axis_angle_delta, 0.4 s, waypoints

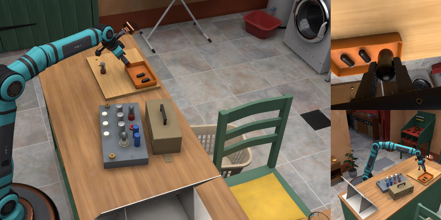R 878 211 119, 50 -3 -86, 9 100 1, 26. Base. Camera -6 -1228 1312, 47 57 -67, 80 -60 5

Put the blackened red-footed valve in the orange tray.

position: 6.0 -2.0 -2.8; rotation: -0.08 -0.98 0.16 21.5; gripper: 1.6
base: 0.0 0.0 0.1
